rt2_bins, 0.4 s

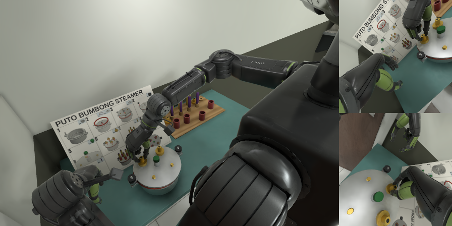R 404 193 940, 0 0 -100, 19 98 0, 5, tips 13 32 126, 16 60 126, 7 44 74, -10 41 66, -22 40 59. L 369 369 972, 0 0 -100, -93 36 0, 41, tips 15 -19 124, 23 -75 125, 6 -75 125, -10 -40 66, -22 -39 60. Base. Camera 11 356 1470, 61 -49 -62, -66 -75 -6

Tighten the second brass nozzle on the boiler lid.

0 128 128 128 128 128 128 228 121 126 128 134 130 128 128 128 128 128 128 128 128 128 128 128 128 128 128 128 128 147 128 128 128 128 128 128 128 128 128 128 128 128 128 128 128 128 128 128
